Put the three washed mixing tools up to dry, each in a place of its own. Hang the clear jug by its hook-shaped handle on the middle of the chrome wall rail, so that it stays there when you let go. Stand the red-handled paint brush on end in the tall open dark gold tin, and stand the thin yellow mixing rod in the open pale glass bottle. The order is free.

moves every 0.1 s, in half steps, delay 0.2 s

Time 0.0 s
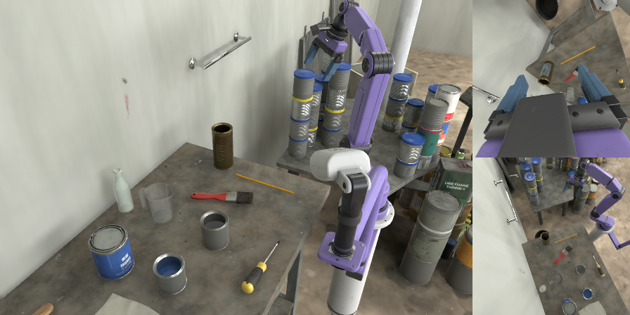C536 R566633562466594507550524417094e593599494

hold
R489504491
R471512478
R447522460504494501500
R423532442507488501500
R408538432513480500500
R404538431519472503460
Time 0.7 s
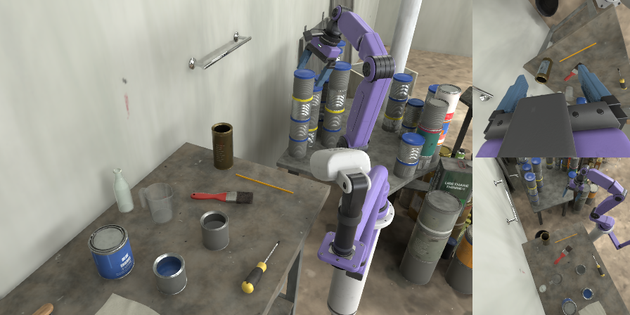C536 R555637554465593508553527420094e592600486

R404538431524466502460
R405540430526464501480
R404540431527464499500
R405540433528464498500
R405540433529464496500
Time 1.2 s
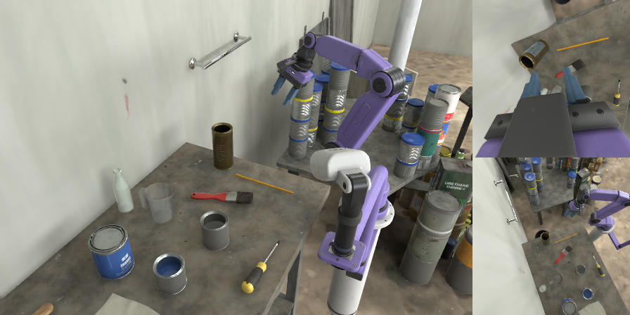C536 R528649535461590517574542447044e596604475

R405540433529464496500
R404542434529466493500e467488514
R404542434531466492500
R404542434532466490500
R405544435532468487500
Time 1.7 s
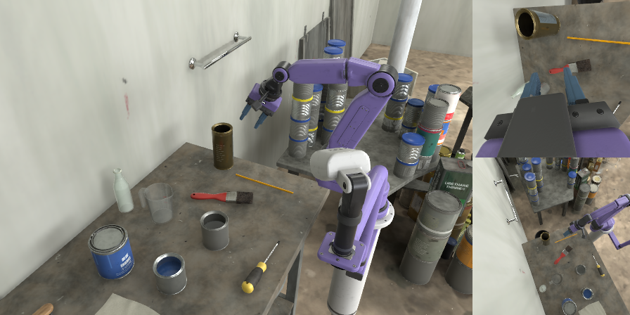C536 R502660516458586529588547488044e589602477

R405546435531468485500
R407546437533468483500
R406546438533470483500
R404548440532470480500
R406550441531472479500
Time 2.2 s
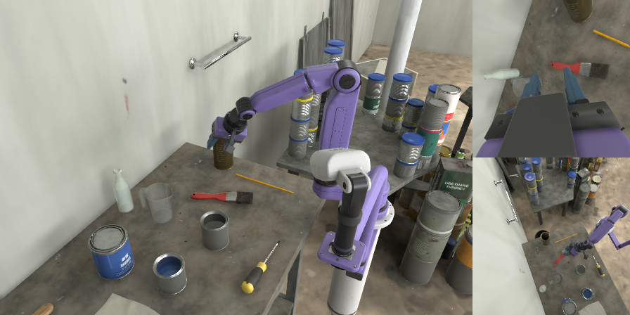C536 R476673498460581542591531528044e561599472

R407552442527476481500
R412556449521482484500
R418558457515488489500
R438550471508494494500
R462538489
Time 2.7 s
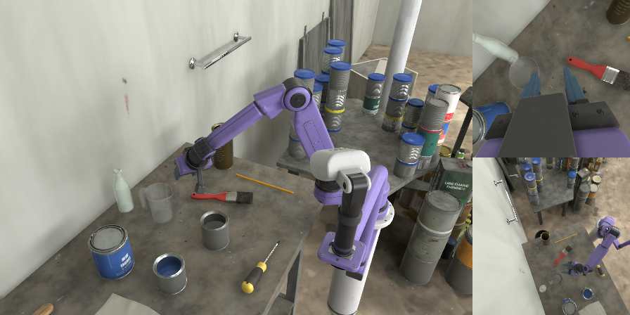C536 R452688482463577552586507551044e530608461

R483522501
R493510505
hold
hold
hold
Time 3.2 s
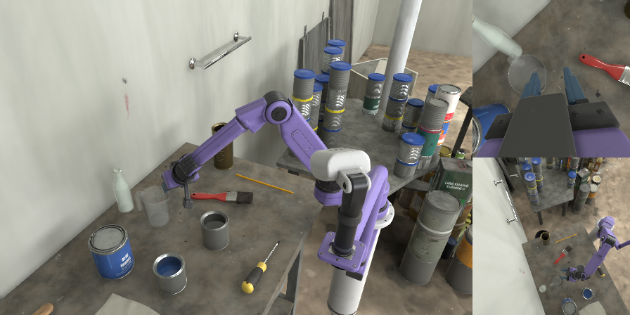C536 R446693480463576553586505552044e523613459

hold
R493498486500498500500
R485494469500494500500
R476494451500490500500
R471496444500488500500
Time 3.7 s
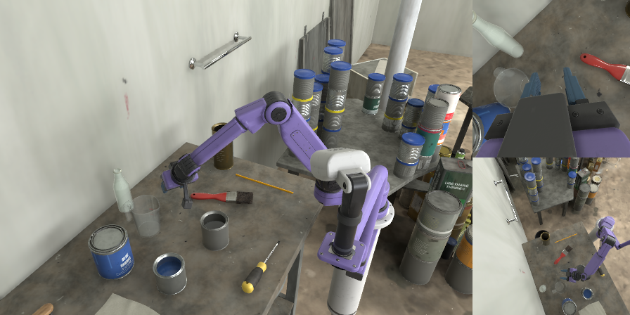C536 R445693477462577552584505553044e523613458

R477502457500490500500
R484506476500494500500
R492504491
R497502497
hold
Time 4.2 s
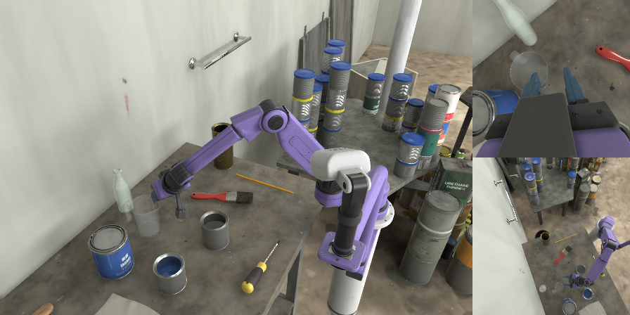C536 R440693468459577549580505559044e520616454

hold
R491514508
R480530514
R475540521
R472544521
R474538518
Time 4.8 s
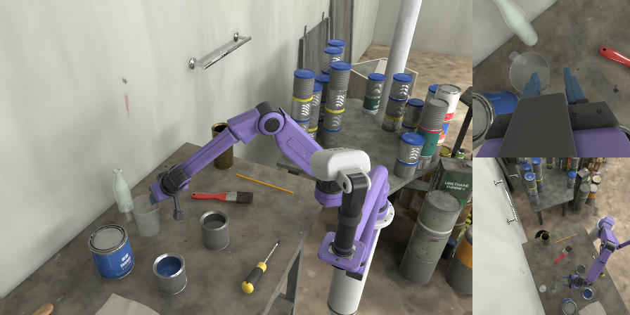C536 R437698470459577549580505559044e516620455

R481528516
R489516509
hold
hold
R501500498500500500460
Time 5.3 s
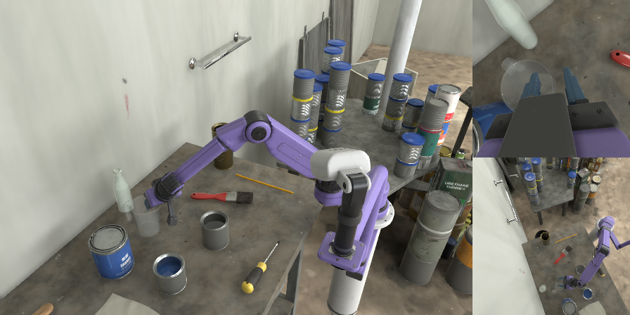C536 R432705474459577549581505559044e511625456

R501500498500500500460
R500500500500500500460
hold
R500500500500500500460
R500500500500500500488
hold
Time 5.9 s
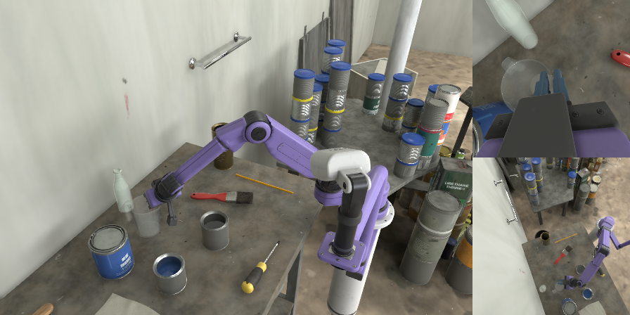C536 R432705474459577549581505559010e511625456

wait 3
R500484500
R502462501
R505432510
R515410523
R529402546
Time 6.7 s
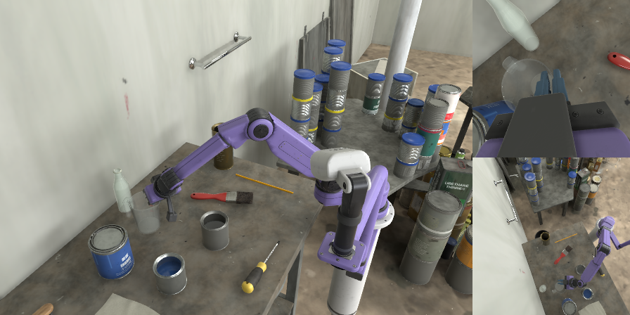C536 R433695475459577549580505559010e514621457

R544406569502502501500
R552420587502504504500
R557430590502504504500
R559438597502504504500
R561444599502504504500
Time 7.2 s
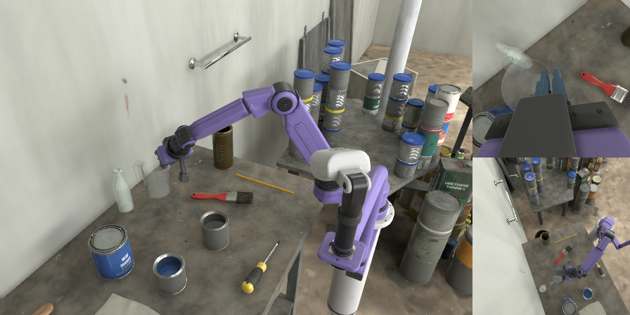C536 R444674493458575551581506558010e531607468

R562450603503506505500
R562454603503506505500
R564458604503506505500
R564460604503506505500
R563462606502506507500
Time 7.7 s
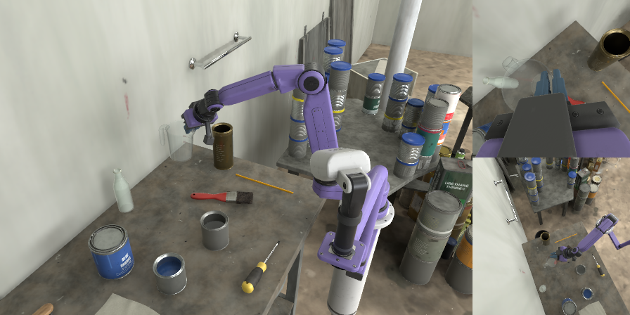C536 R462660522457572554583509554010e550600479

R564464607502504507500
R564466607503504505500
R563466608503506505500
R563468608502506507500
R564470610502506507500
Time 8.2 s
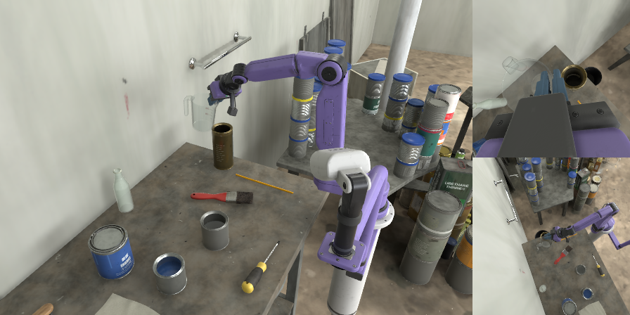C536 R479651551456569558585512551010e563599488

R563472608505504507500
R563472608505504507500
R562474610503504505500
R562474610502504507500
R560476611502506507500
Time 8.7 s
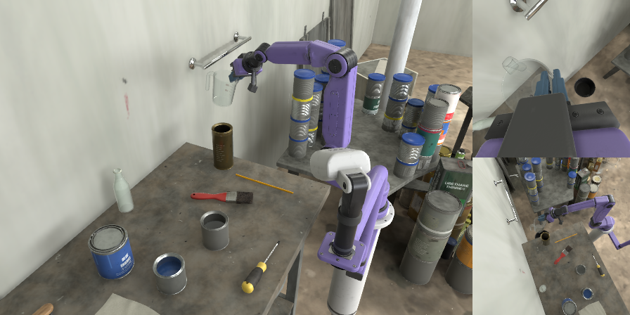C536 R496643581454565561586516548010e571599500

R560476611503506505500
R559478613503504505500
R559480613504504508500
R556482613
R552482615503502505500
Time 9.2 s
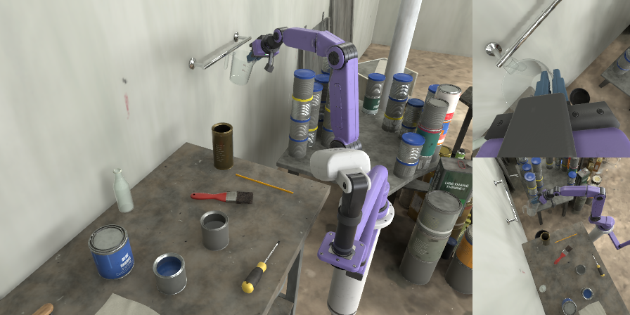C536 R513637613453561564587520544010e575601519

R542486612
R531490600503502503500
R514494573
R499498544502502501500
R495498522
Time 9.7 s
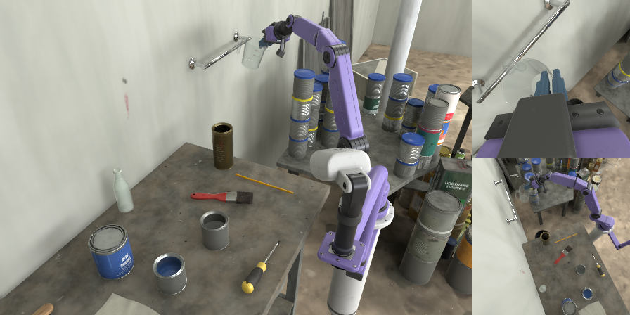C536 R523634640453559566587522543010e575611541

hold
R498498499
hold
R497498500
R488498505502498507500
R478500513504498511500
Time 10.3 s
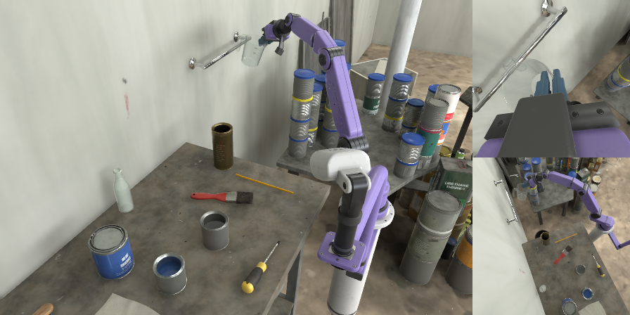C536 R522634643453558566588522543010e574613544

R468498520507498514500
R458498522507498516500
R460506519507500514500
R469518515505500510500
R479526509505500510500
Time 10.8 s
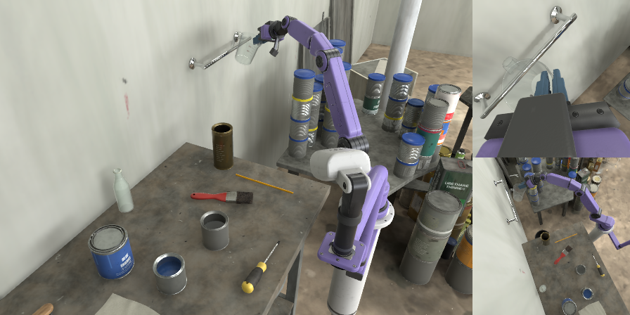C536 R514634647446550568584529545010e571617548

R490530505507500514500
R493532505509500518500
R495530503509500518500
R493524502507498514500
R495518503505500510500
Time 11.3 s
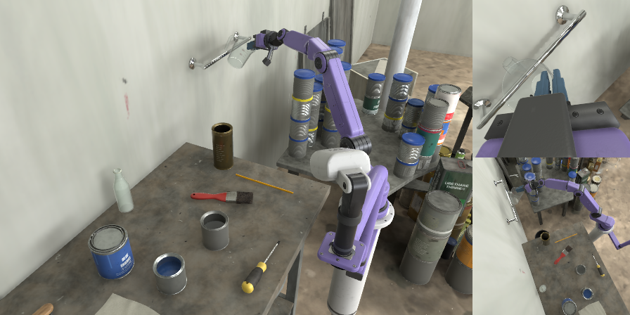C536 R509642649441538571580536547010e573618548

R495516503505500510500
R492514501504498511500
R493514502504500511500
R493514502505500510500
R492516501505500510500
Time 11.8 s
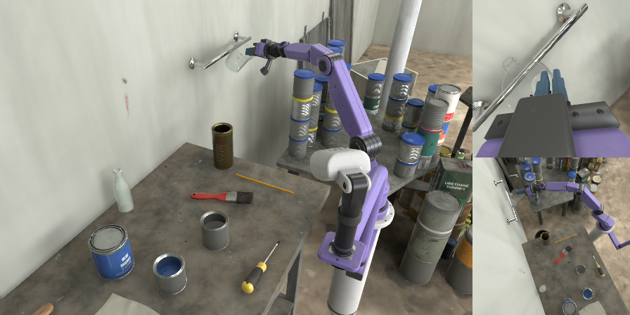C536 R508648650437527573576542550010e575621550

R492516504505500510500
R489520507505500512500
R485522508508500515500
R484522510510500516500e481518516
R485520511509500518500e476518516
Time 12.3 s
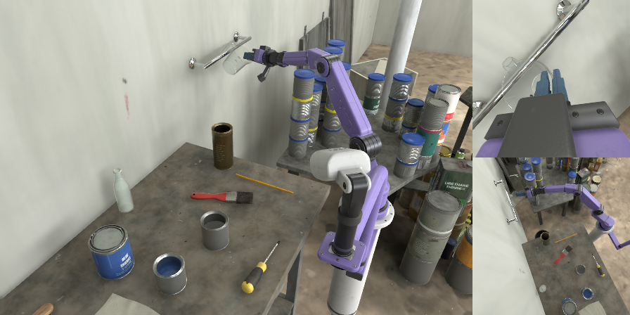C536 R505652651435518574572547552010e573625553

R482520511508502515500e474520515
R481520510505502510500e474522515
R486512507503500505500e482514509
R495504503
hold
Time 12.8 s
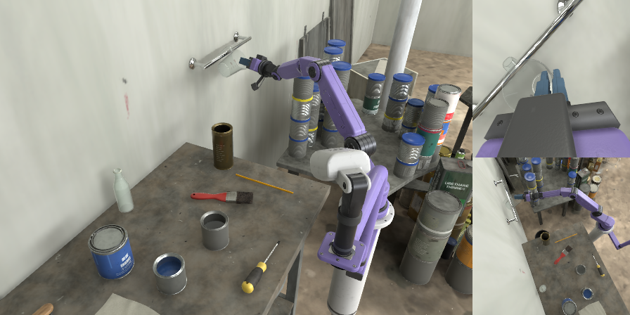C536 R500658654434505575566551555010e567630557

hold
R499500502498500499534
hold
hold
hold
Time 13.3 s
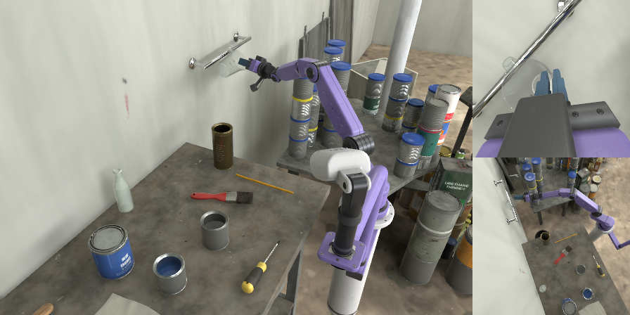C536 R500658654433504574565551556010e567630557

R500502500
hold
hold
hold
R514500483
R531498463e512458476
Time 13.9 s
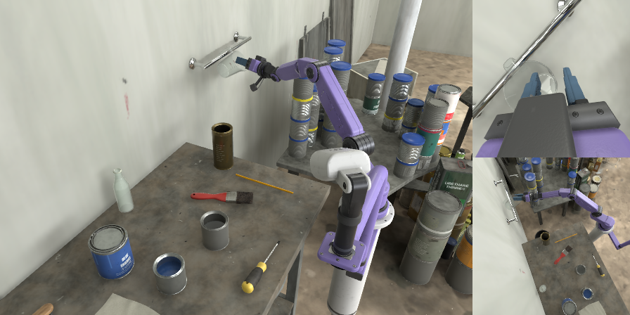C536 R500658654434505575566551555044e567630557

R545498447e515444463
R548502431
R545514413497498495500
R538526393493496486500
R530534384490492478500
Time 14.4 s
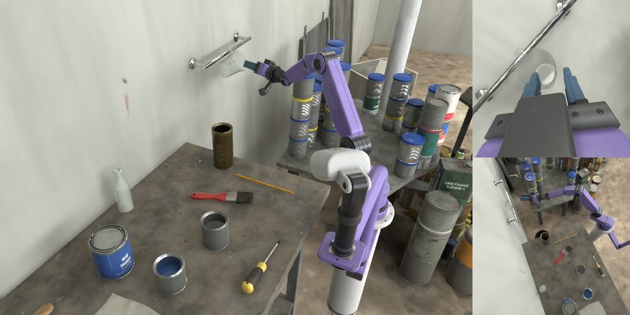C536 R511659638433506574566551555044e572616546

R524536389489490473500
R514524431493492481500e505472454
R504510474e488490480
Re482498493
hold
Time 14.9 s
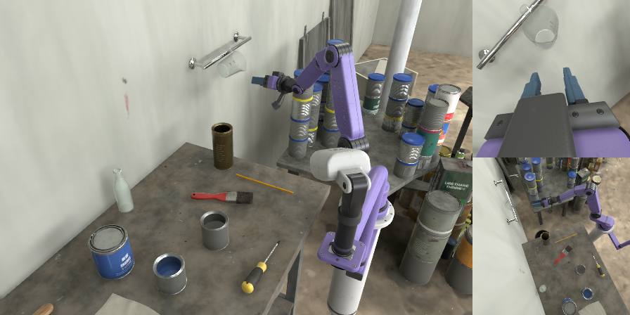C536 R517666616432522570571543556044e576606532

Re484500494
hold
Re482502493
hold
Re484504491
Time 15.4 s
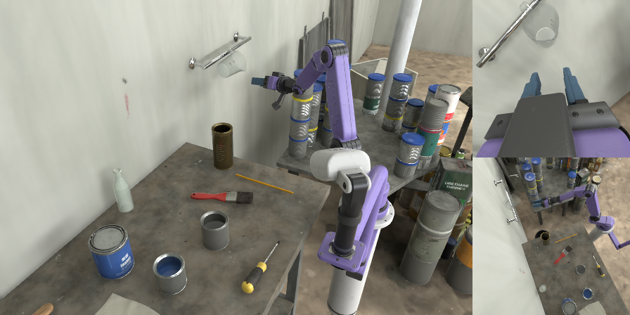C536 R517666617431522569571544556044e572606531

hold
Re484504491
hold
Re485506490
hold
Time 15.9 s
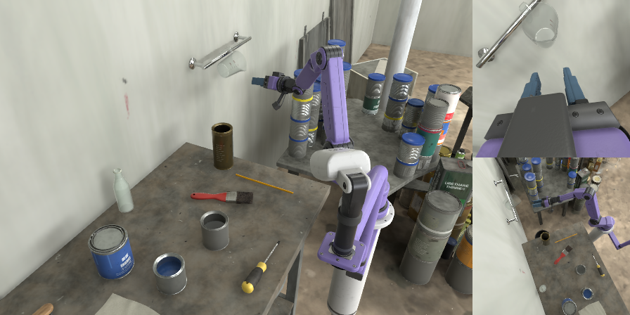C536 R517666616431522569570543556044e568607529

Re487508491
hold
Re488508490
hold
Re489510488
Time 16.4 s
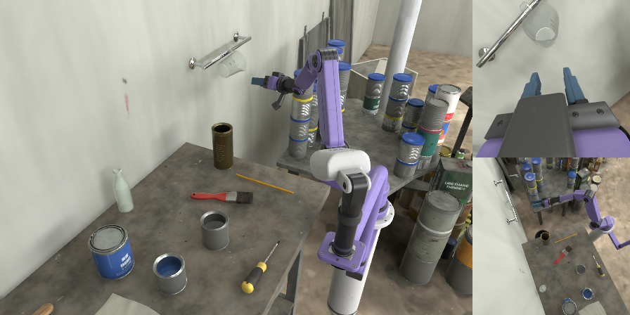C536 R517666616431522569570543556044e565609527

hold
Re491512489
hold
Re492514488
hold
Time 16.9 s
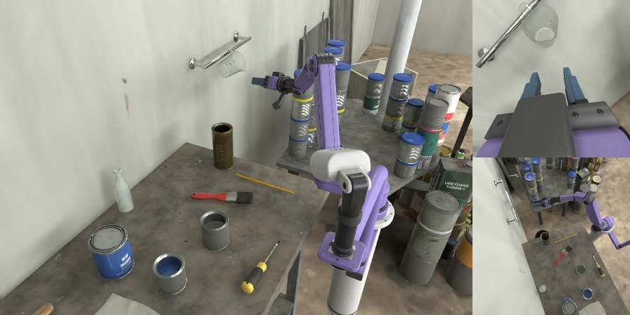C536 R517666616431522569571544556044e563612524

Re495516488
hold
Re496516489
R503502497498500499492e497518485
R508516457495494488500
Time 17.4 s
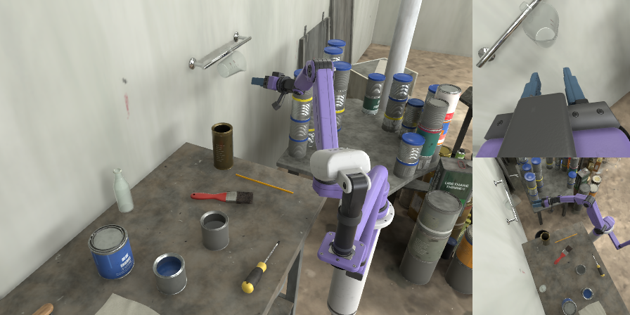C536 R517666616431522569571544556044e561616521

R518532411489488473500
R525542384489484464500
R525546377488482461500
R525546377485480461500
R524548379485480461500
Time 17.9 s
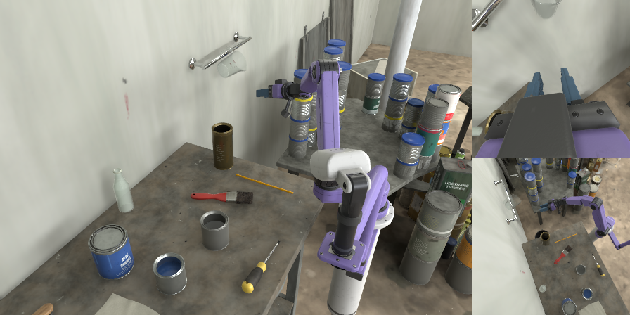C536 R522674593433544559573530561036e564608506

R525550377487478463500
R524550376487476463500
R525550377487476463500
R527550379488476461500
R526552380488476461500
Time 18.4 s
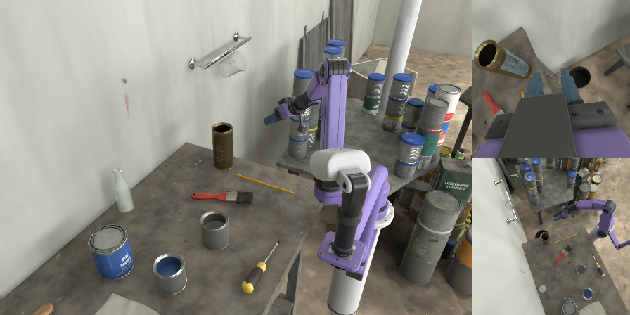C536 R529687560443572540567513573036e565601487

R524554379487474463500
R524556379487474466500
R526560383487476468500e503502456
R522562393489482475500
R519562406494486482500
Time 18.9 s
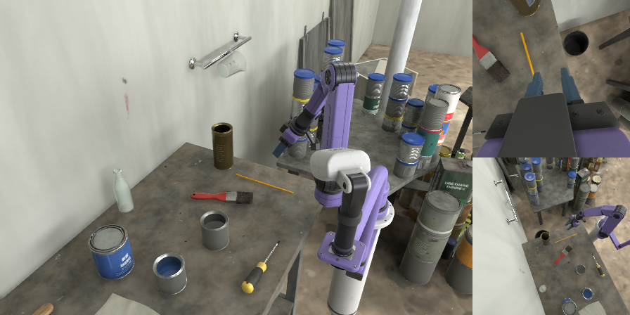C536 R536702528463590521552502586036e565599473

R512550437498492490500
R504538467
R500524487
R500508497498500499500
R500500500
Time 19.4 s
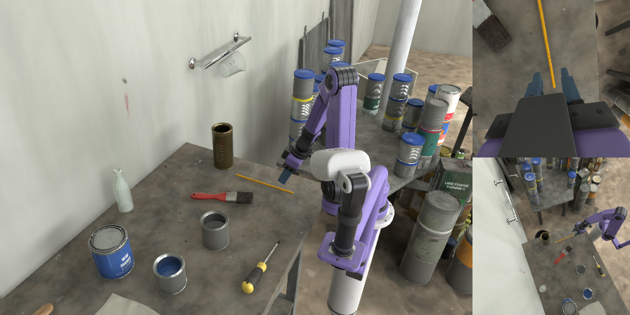C536 R539714513469594516546500589036e565601473

hold
R500502500
R497512500
R496524502
R495534503
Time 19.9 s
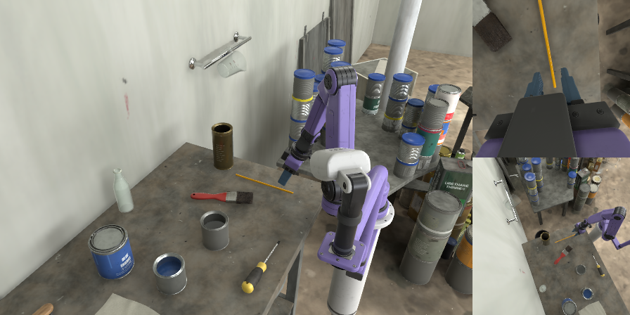C536 R538716514470594516546500589036e564602474

R493540505
R495538503
R496530502
R497518500
hold
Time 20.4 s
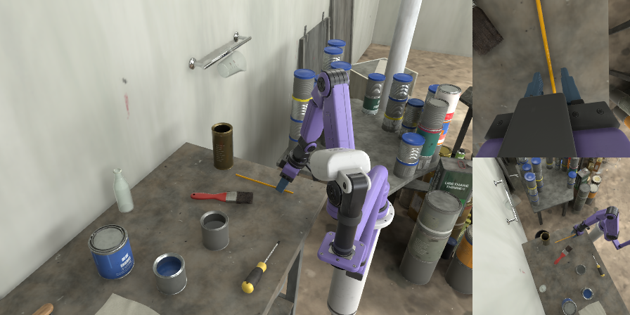C536 R537725514470594516546500589036e561607483

hold
R500500500500500500464
hold
hold
hold
hold
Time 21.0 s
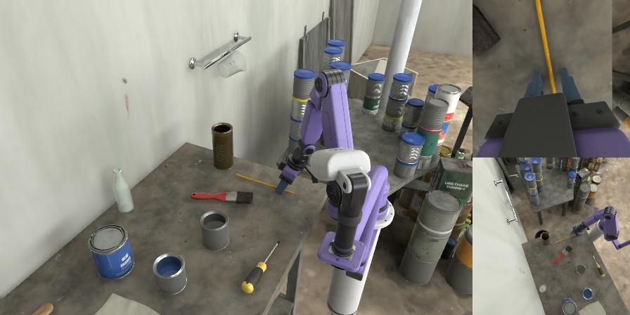C536 R537725514470594516546500589009e561608484

hold
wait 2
R500478500
R497454500
R497448500
R496450499
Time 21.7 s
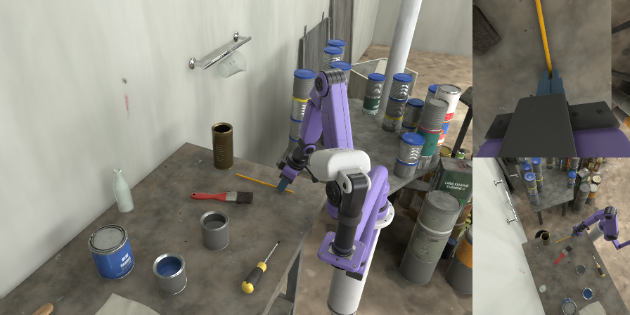C536 R537722514470594516546500589006e561604482

R496452499
R496452499
R493448499
R483428499500504503500
R471406497498506506500
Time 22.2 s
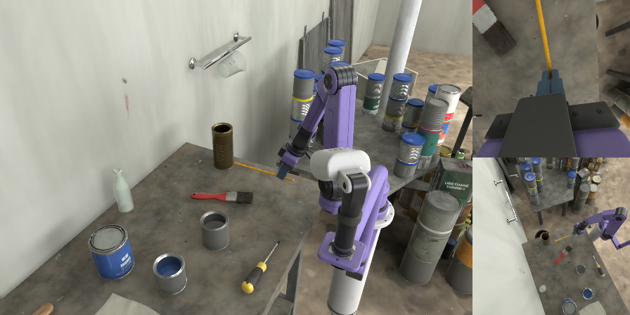C536 R536708514470594516546500589006e565599466

R458396493494518510500
R444392492490532518500
R432396490484542525500
R425404489478548532500
R418414488473550535500
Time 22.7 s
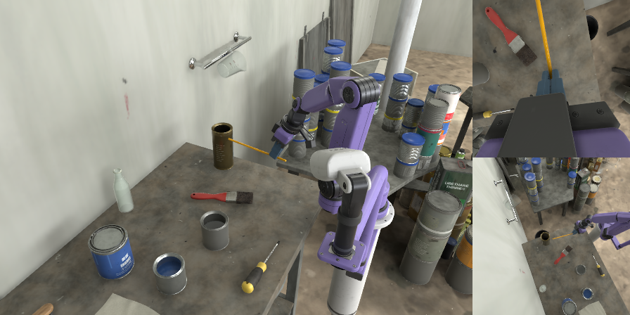C536 R523679512462591517564513576006e573599448

R414422487469550537500
R412428486467550535500
R409432486463548534500
R408436485460544534500
R406442484456542533500
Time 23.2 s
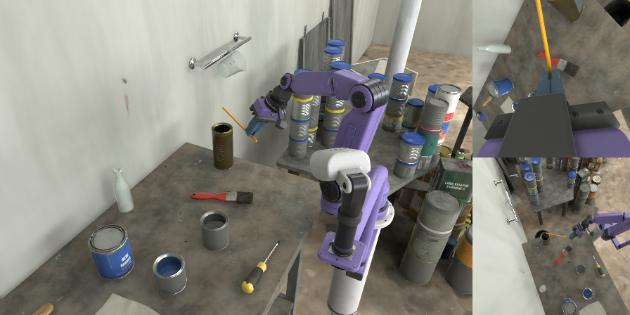C536 R503659509445582515580548536006e574599449

R404446484453540531500
R401450484451538530500e473500538
R399454483450536528500
R402458482447534528500
R402462482444530526500
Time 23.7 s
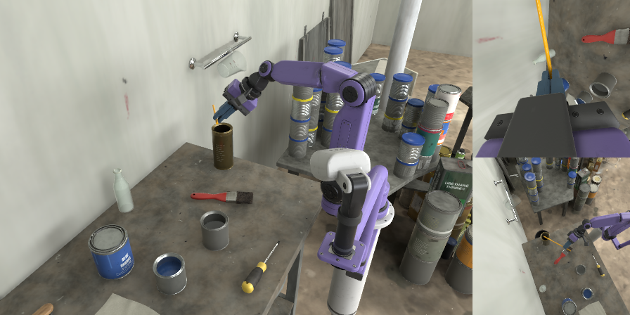C536 R476644505428569507566572480006e567598458

R402464482441528523500
R405470485443524520500
R412474486448520518500
R434482488458516512500
R458488493472510508500
